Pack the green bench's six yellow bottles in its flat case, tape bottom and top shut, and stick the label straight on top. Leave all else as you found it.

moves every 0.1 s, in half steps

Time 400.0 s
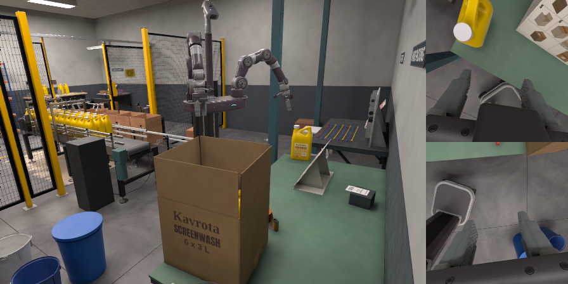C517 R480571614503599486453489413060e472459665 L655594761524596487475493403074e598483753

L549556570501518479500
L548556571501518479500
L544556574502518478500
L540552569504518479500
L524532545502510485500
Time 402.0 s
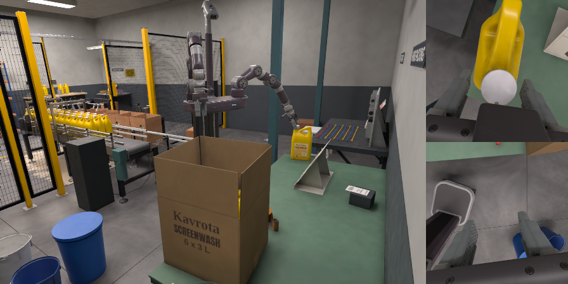C517 R481570614503599486453489413060e472459665 L677636776539591483459500409074e613530767

hold
hold
L498498499500498500460
L500500500500498500460
L498500499500500500460
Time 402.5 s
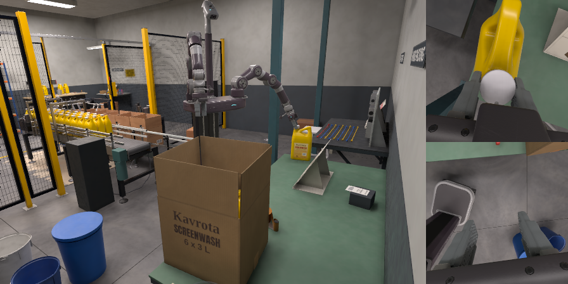C517 R480570614503599486453489413060e472459665 L677636776539591483460500408044e613530767

L497498501500500500460
L499498502500500500490
L499498502500500500490
L499498502500500500490
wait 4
L508492498
L521486492
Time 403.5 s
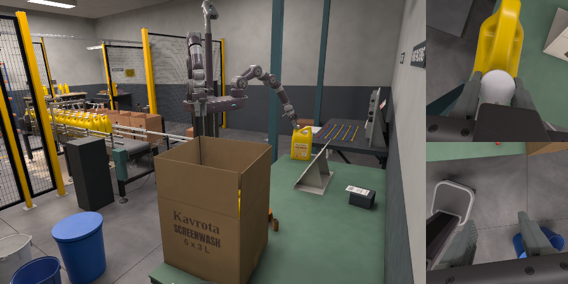C517 R480571614503599486453489413060e472459665 L677635775538591483460500409044e613530767

L537478485
L549472481
L553472478
L550472479
L537472485
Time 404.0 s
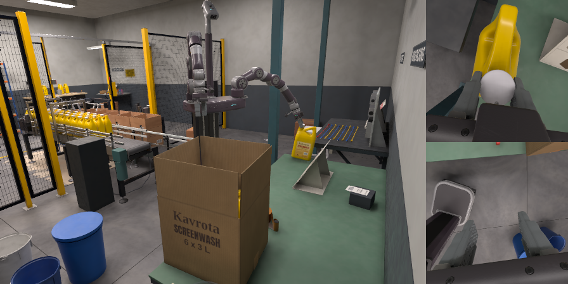C517 R481570614503599486453489413060e472459665 L687632771537591483459499409044e618530763

L525468490
L518464494
L511454497
L504440500
L499428502
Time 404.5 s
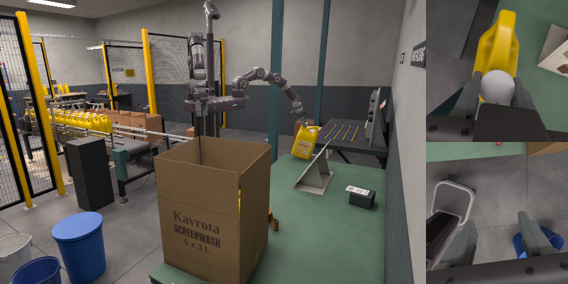C517 R482570614502599486453489413060e472459665 L692627769537591483460500409044e619528762

L492424505
hold
hold
hold
L497478501
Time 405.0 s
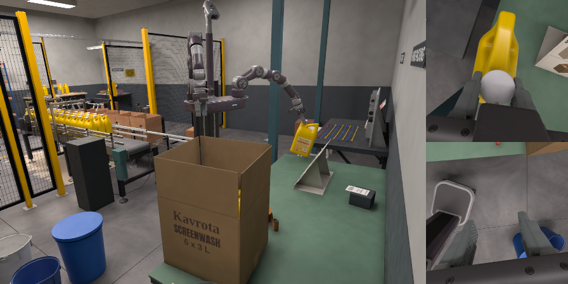C517 R481570614502599486453489413060e472459665 L691622770537591483460500409044e618523762

hold
L492474502499500495500
hold
hold
hold
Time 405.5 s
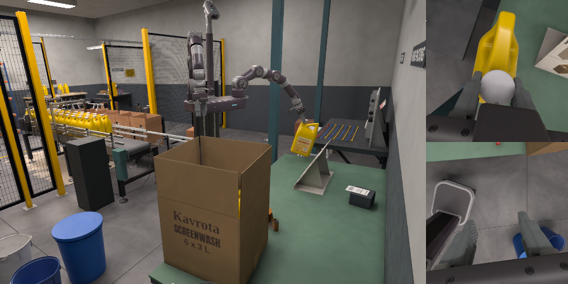C517 R481570614502599486453489413060e472459665 L691622770538591483459500409044e618522762

L495478501
L495476501499500495500
hold
hold
hold
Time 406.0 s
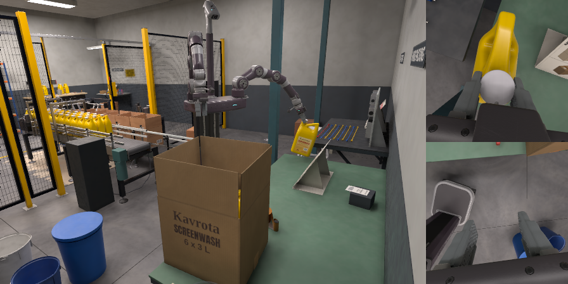C517 R481570614502599486453489413060e472459665 L691622770539591483459500409044e618522762

hold
L493478500
hold
L493472500
L492454502
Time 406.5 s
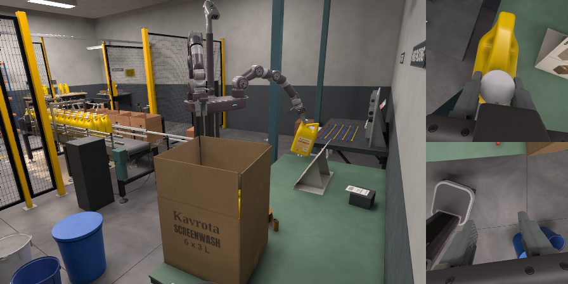C517 R481570614502599486453489413060e472459665 L691621770539591483460500409044e618522762

L492432502
L492404502
L492384502
L493368500
L493364500
